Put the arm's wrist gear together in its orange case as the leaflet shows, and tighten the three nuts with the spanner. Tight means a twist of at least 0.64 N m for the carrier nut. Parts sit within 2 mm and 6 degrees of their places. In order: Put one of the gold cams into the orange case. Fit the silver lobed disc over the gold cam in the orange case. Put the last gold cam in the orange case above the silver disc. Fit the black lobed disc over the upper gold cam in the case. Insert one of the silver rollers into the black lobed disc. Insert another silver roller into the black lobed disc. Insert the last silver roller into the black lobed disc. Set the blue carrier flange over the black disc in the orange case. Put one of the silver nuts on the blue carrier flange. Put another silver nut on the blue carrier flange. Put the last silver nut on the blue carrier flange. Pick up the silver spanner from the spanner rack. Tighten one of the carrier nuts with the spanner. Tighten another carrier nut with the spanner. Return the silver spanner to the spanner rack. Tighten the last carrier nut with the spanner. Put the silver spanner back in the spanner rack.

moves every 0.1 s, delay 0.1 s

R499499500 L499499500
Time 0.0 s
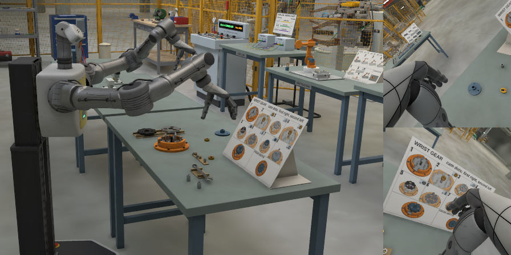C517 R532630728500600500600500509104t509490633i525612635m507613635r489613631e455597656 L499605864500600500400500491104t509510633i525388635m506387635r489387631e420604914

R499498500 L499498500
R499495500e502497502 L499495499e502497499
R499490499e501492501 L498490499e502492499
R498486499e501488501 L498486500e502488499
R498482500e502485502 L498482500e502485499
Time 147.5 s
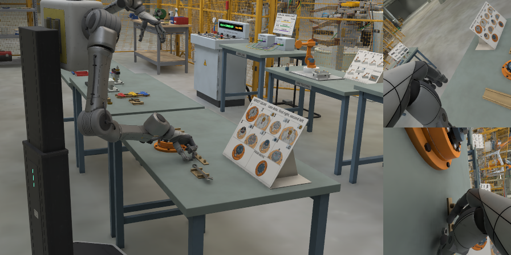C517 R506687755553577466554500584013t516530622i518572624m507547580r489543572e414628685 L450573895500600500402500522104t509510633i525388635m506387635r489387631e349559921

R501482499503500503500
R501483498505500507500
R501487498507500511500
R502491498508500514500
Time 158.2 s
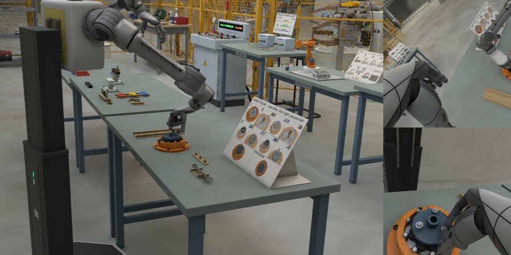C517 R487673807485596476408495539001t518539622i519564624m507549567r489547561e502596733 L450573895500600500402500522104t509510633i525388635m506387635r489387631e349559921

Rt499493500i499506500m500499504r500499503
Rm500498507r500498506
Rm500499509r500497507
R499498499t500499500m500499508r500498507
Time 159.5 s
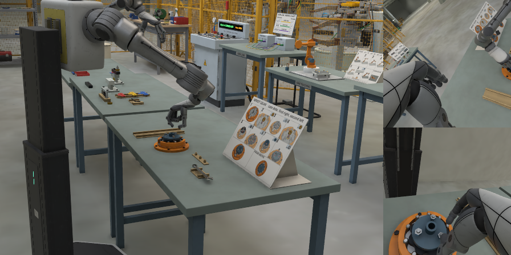C517 R487667807485596476408495539010t517532622i518570624m507546580r489543571e504593731 L450573895500600500402500522104t509510633i525388635m506387635r489387631e349559921

R499499499t498493506i499511508m499501510
Rt495478512i502525512m498516537
Rt493465510i506535509m498539550
Rt494467505i505528503m500562542
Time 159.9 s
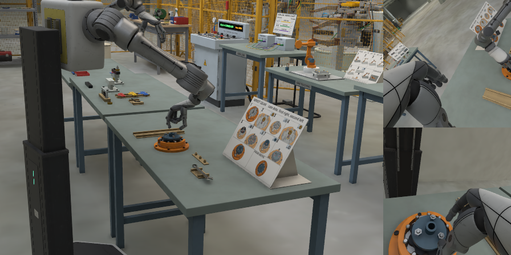C517 R487666807485596476408495539049t512512634i519595636m505560616r489543571e504593731 L450573895500600500402500522104t509510633i525388635m506387635r489387631e349559921

Ri506516499m501546519
Rt499490498i504506499m502527503
Rm501511499
Rm501507500
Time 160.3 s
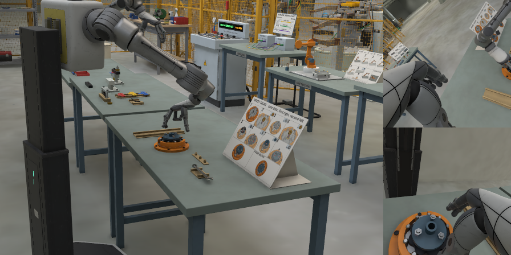C517 R487666807485596476408495539103t509491633i526611635m506609635r489543571e504593731 L450573895500600500402500522104t509510633i525388635m506387635r489387631e349559921

R500498497t500502500i500498500m500494500
R501495494501498500500t501506501i500495500m500487500
R503493486501496500500t501509501i500493500
R505493477502495499500t502510500i500495498m500491500
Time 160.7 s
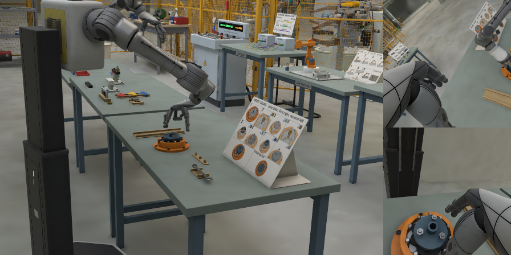C517 R487665804486596476407495537090t510496634i525603637m506600635r489543571e504592729 L450573895500600500402500522104t509510633i525388635m506387635r489387631e349559921

R508494469503493499500t502510500i500497498m500491500
R510495462503491499500t502509500i500496499m500490501
R512495457503490499500t502509500i500494500m500489500
R512496455504490499500t502510500i500490500m500489500
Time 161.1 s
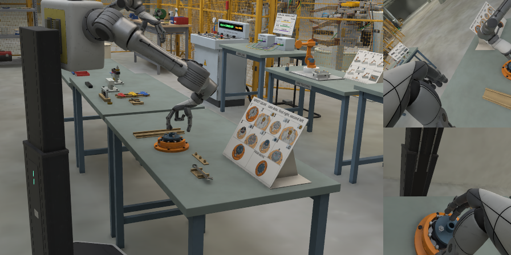C517 R492663789490597480403496525069t512508634i525597636m506589636r489543571e505588716 L450573895500600500402500522104t509510633i525388635m506387635r489387631e349559921

R512498455504490500500t502510500i500489500m500489500
R512499455503490500500t502510500i500489500m500489500e500485473
R512499456503490499500t502510500i500489500m500489500
R512499456503489499500t502509500i500489500m500495500
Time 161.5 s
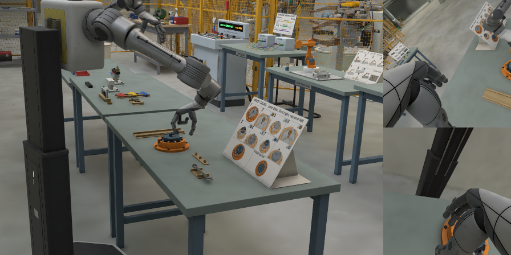C517 R498662770494599485401496509043t514520634i525584636m506575635r489543571e505581702 L451573895500600500402500522104t509510633i525388635m506387635r489387631e349559921

R512500456504489500500t501509500i500489500m500496500
R513501455504490500500t500502500i500496500m500499500
R513501455503490500500t500503499i500498499m500496499r500500499
R512501455503490500500t500499500i500498500m500499500r500500501
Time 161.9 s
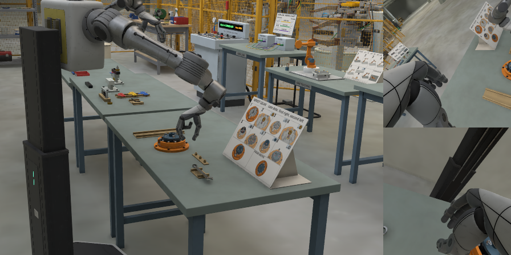C517 R503663751496599490400495493030t515526634i525575635m506571635r489543571e502575690 L451573895500600500402500522104t509510633i525388635m506387635r489387631e349559921

R512502456504490500500t501503500i500495500
R512503456504489500500i500496500r500500501
R512504456503489500500t501504500
R512505456503490501500i500499500m500498500r500500499
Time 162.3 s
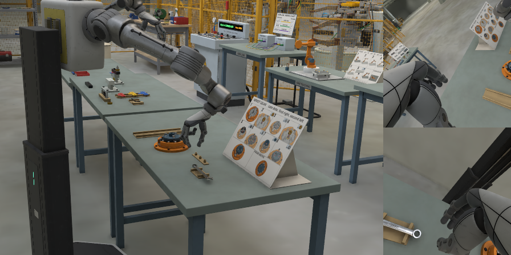C517 R509665732497600496403496477025t515529634i525570635m506570635r489543572e499569680 L451573895500600500402500522104t509510633i525388635m506387635r489387631e349559921

R512507458503490501500t500507498i500496499m500496498r500500497
R511509460503490501500t500501500i500499500m501500500r500500499e496492491
R509510466502492500500i500501500m500502500r500500501
R506511476501496500500i500502501m500503501
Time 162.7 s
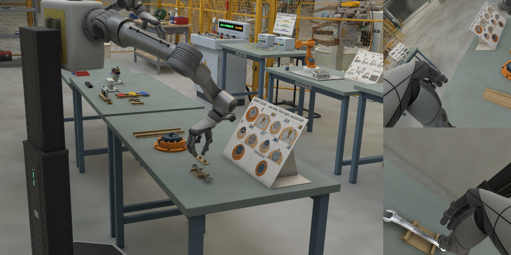C517 R514669715495600501407496464021t516532633i525569635m507569635r489543570e496566675 L451573894500600501402500522104t509510633i525388635m506387635r489387631e349559921

R503511485500498500500
R501510494500499499500
R499507499
hold
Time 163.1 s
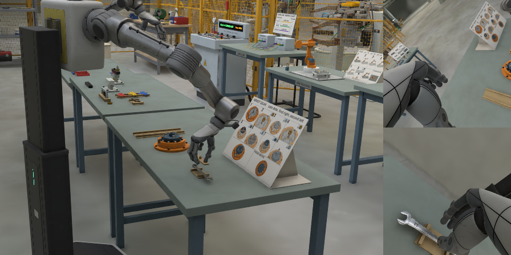C517 R515673711495600501408496462023t515531634i525570636m507570635r489543572e496568675 L451573894500600501402500522104t509510633i525388635m506387635r489387631e349559921

hold
hold
hold
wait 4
R498506499500499500500
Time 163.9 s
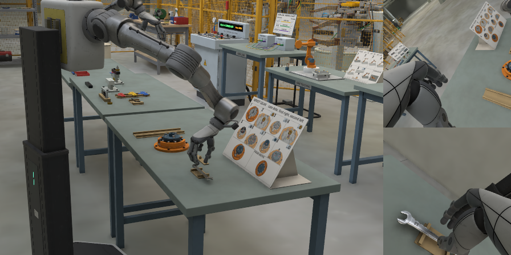C517 R515673711495600501407496462023t515531634i525570636m507570635r489543572e496568675 L451573895500600501402500522104t509510633i525388635m506387635r489387631e349559921

R498514499500498500500
R498519499
R498519499
R499517499
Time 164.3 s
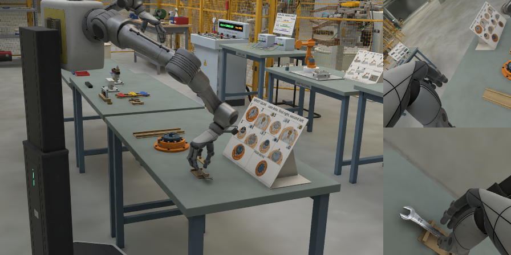C517 R515681711495600501408496461023t515531634i525570636m507570635r489543572e495574678 L451573895500600501402500522104t509510633i525388635m506387635r489387631e349559921

R499513500
R499506500
R498501500
Rt500499501
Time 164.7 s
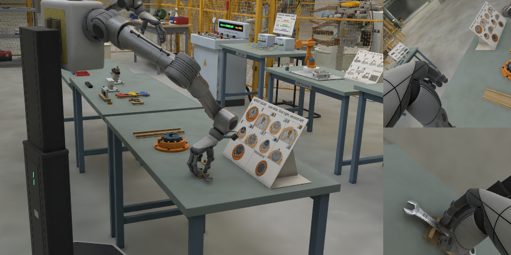C517 R515684711495600501408496461022t515532634i525570636m507570635r489543572e495576679 L451573895500600501402500522104t509510633i525388635m506387635r489387631e349559921

hold
hold
R499499500
R498497500
hold
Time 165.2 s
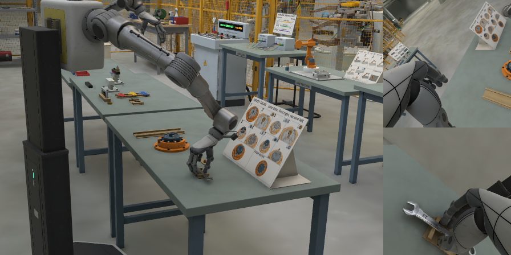C517 R515684711496600501408496461023t515531635i525570636m507570635r489543572e495576679 L451573895500600501402500522104t509510633i525388635m506387635r489387631e349559921

hold
R499498500
hold
Rt501503500i500497500m500498500
Rt501506500i500494500m500495500
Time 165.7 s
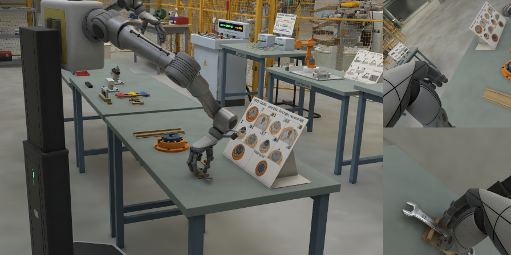C517 R515684711495600501408496461023t515531635i525570636m507570635r489543572e495576678 L451573895500600501402500522104t509510633i525388635m506387635r489387631e349559921

Rt501506500i500494500
Rt501506500i500494500m500495500
Rt501506500i500494500m500495500
Rt500501499i500498499m500495500
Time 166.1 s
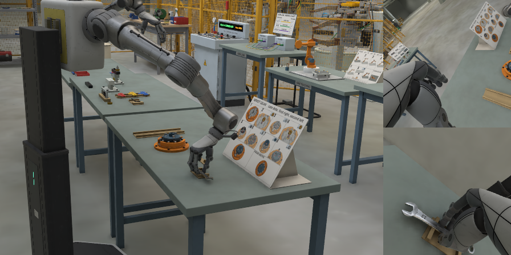C517 R515684711495600501408496461011t516537635i526564636m507565635r489543572e495576679 L451573895500600501402500522104t509510633i525388635m506387635r489387631e349559921

Rt501505498i499496498m500499499
Rt501513495i499493497m500496497r500500498
Rt502521493i498490497m500494496r500500497
Rt502522492i498489496m499491496r500500497
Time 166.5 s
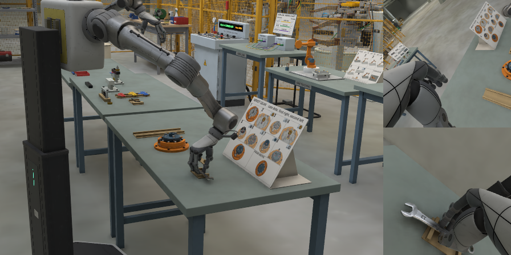C517 R515684711495600501408496461009t516538634i526562635m507563635r489544571e495576679 L451573895500600501402500522104t509510633i525388635m506387635r489387631e349559921

Rt502521492r500500497
Rt502520493r500500497
Rt502520493r500500497
Rt502520493r500500497
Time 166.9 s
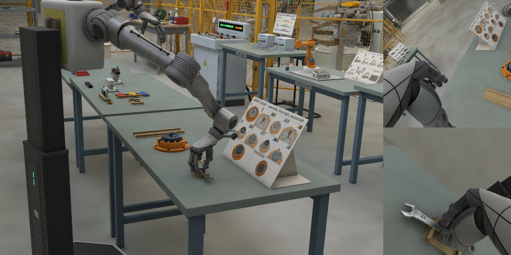C517 R515684711495600501408496461008t517538634i526562636m506563635r489544567e495576679 L451573894500600501402500522104t509510633i525388635m506387635r489387631e349559921

Rt502521492r500501497
R499497500t502521492r500501497
R499489500t502521492r500501497
R499481500t502520493
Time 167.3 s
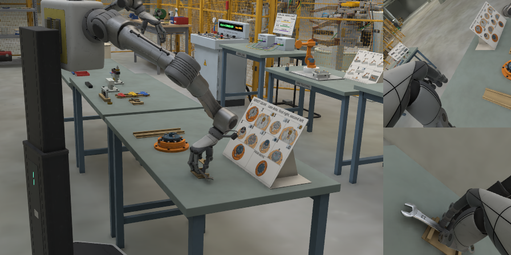C517 R515683711495600501408496461008t517538634i526562635m506563635r489545563e495574678 L451573895500600501402500522104t509510633i525388635m506387635r489387631e349559921

R499477501500503500500t502520493r500501498
R498477504500508500500t502520493
R498478512500516500500t502520493r500502499
R498480522500522500500t501520492
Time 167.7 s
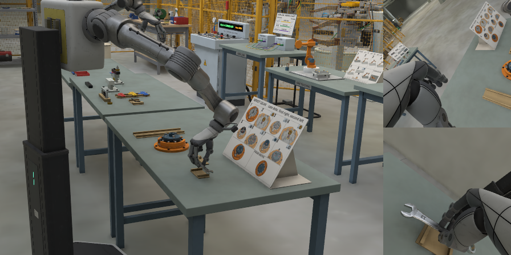C517 R515674712496600501405496469008t517538634i526562635m506563635r489546561e495568675 L451573894500600501402500522104t509510633i525388635m506387635r489387631e349559921

R498483530501526500500t501520492
R497486535501528501500t501520493
R497488537500530501500t501520493e503498503
R497490538500530500500t501520493
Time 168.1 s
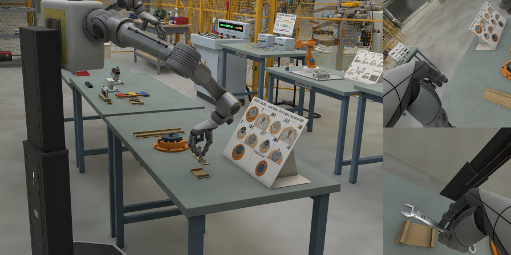C517 R514667726496600502400496507008t517538634i526562635m506563635r489547560e496566675 L451573895500600501402500522104t509510633i525388635m506387635r489387631e349559921

R497492539501530500500t501520493
R496494539501530500500t501520493
R496495539501530500500t501520493
R496495539501530500500t501520493
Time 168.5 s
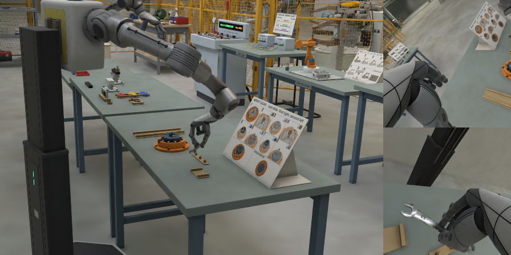C517 R513664742498600503413497550008t517538634i526562635m506563635r489547560e495566674 L451573895500600501402500522104t509510633i525388635m506387635r489387631e349559921

R497496539501530500500t501520493
R497498539501530500500t501520493e500502501
R496499539501530499500t501520493e502501503
R496499539501530499500t501520493e501504503
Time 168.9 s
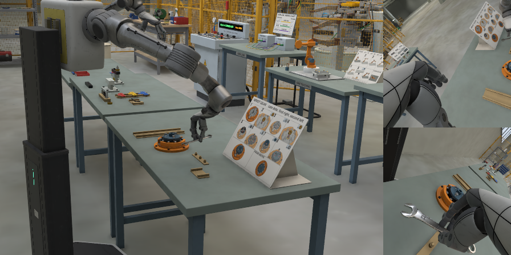C517 R513663759499600503443497582008t517538634i526562635m506563635r489547560e495567674 L451573895500600501402500522104t509510633i525388635m506387635r489387631e349559921

R496499540502530499500t501520493e498514504
R496499541502530499500t501520492e492528504
R495501541502530499500t501520492
R494502540502529499500t501520493
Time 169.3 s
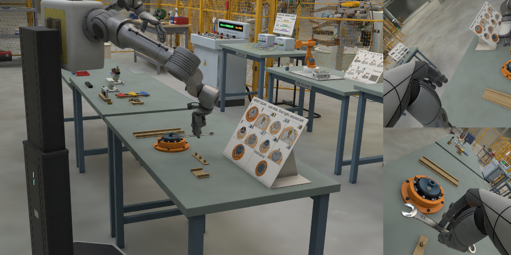C517 R512664776500600503484497599008t517538634i526562635m506563635r489547560e492577676 L451573895500600501402500522104t509510633i525388635m506387635r489387631e349559921

R496503535501526498500t500520493
R497505528501521498500t500520493
R498507520501512498500t500520493i498489496
R498509512t500520493
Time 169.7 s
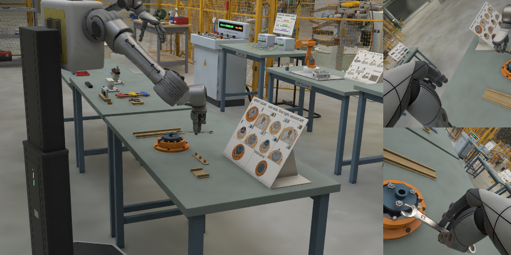C517 R511666790502600503518496598008t517538634i526562635m506563635r489547560e482598682 L451573895500600501402500522104t509510633i525388635m506387635r489387631e349559921

R499513506t500520493
R499515502t500520493
R499510499t500520493
Rt500520493
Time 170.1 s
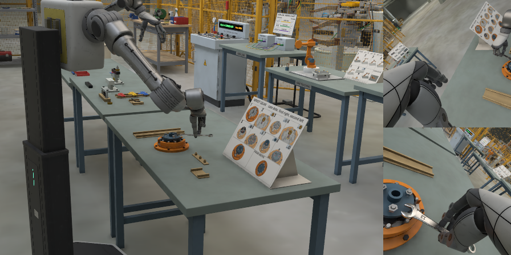C517 R511671792503600503519496598008t517538634i526562635m506563635r489547560e481602684 L451573895500600501402500522104t509510633i525388635m506387635r489387631e349559921

Rt500520493
Rt500520493
Rt500520493
R500497500t500520493
R500495498500501501500t500520493
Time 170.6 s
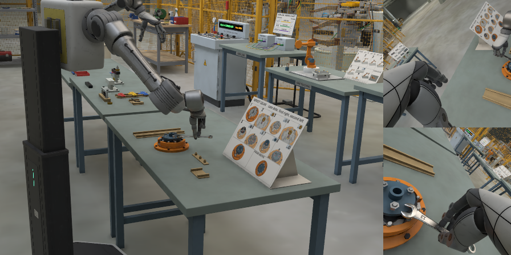C517 R511672792503600503519496598008t517538634i526562635m506563635r489547560e481602684 L451573895500600501402500522104t509510633i525388635m506387635r489387631e349559921

R499496492501507503500t500520493
R498499486501513505500t500520493
R495499481501519503500t500520493
R492498477500524501500t500520493
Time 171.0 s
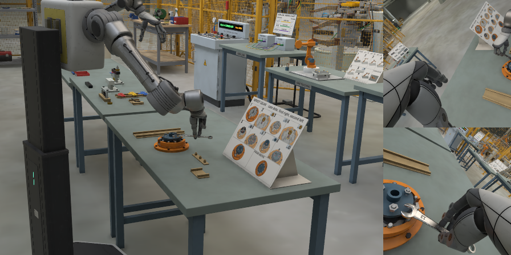C517 R511671788499600504533496594008t517538634i526562635m506563635r489547560e474605680 L451573895500600500402500522104t509510633i525388635m506387635r489387631e349559921

R488499475500528500500t500520493
R485499475500531499500t500520493
R483499477499531499500t500520493
R482500480499529499500t500520493
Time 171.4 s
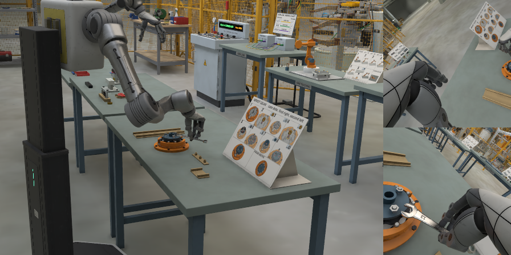C517 R506670778500600506569496573008t517538634i526562635m506563635r489547560e449618677 L450573895500600500402500522104t509510633i525388635m506387635r489387631e349559921

R483500484499525499500t499520493
R484501488499521500500t499520493
R485503493499517500500t499520493
R486504497499513499500t499520493
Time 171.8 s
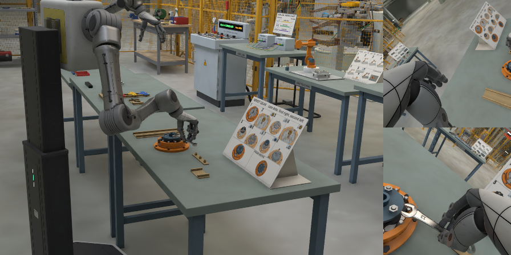C517 R499670772501600505590497544008t517538634i526562635m506563635r489547560e429626682 L450573895500600500402500522104t509510633i525388635m506387635r489387631e349559921

R491503499499507499500t499520493
R496501500t499520493
Rt499520493
Rt499520493
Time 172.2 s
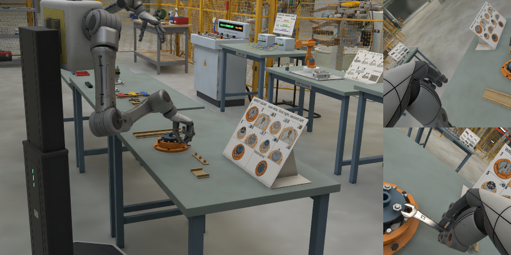C517 R496672771503600504593496536008t517538634i526562635m506563635r489547560e425628685 L450573895500600500402500522104t509510633i525388635m506387635r489387631e349559921

Rt499520493
Rt499520493
R499500498t499520493
R500500498t499520493m500492497
Rt499520493
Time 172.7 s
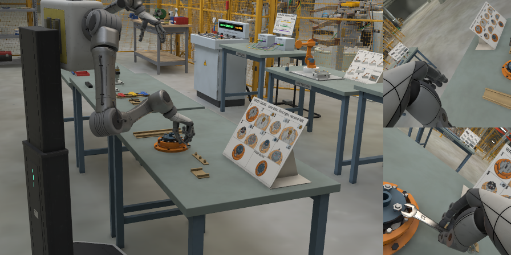C517 R496672771503600504593496536008t517538634i526562635m506563635r489547560e425628685 L450573895500600500402500522104t509510633i525388635m506387635r489387631e349559921

Rt499520493
Rt499520493m500492496
Rt499520493
R498499500500501500500t499520493
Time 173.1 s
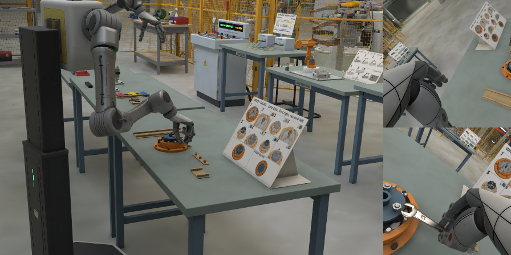C517 R496672771503600504593496536008t517538634i526562635m507563635r489547560e425628685 L450573895500600500402500522104t509510633i525388635m506387635r489387631e349559921

R497499502499501500500t499520493
R495499503499501499500t499520493
R495499505t499520493
R495500505t499520493
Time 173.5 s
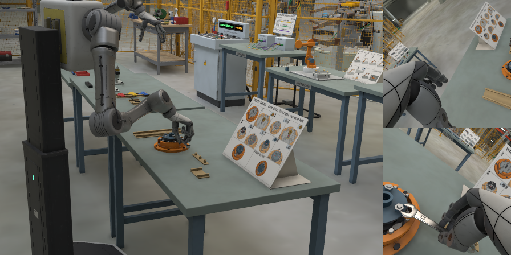C517 R495672772503600502594496535008t517538634i526562635m507563635r489547560e424629687 L450573895500600500402500522104t509510633i525388635m506387635r489387631e349559921

R495499505t499520493
R494499502500503500500t499520493
R492499499500509500500t499520493
R488500496500515500500t499520493e479507517
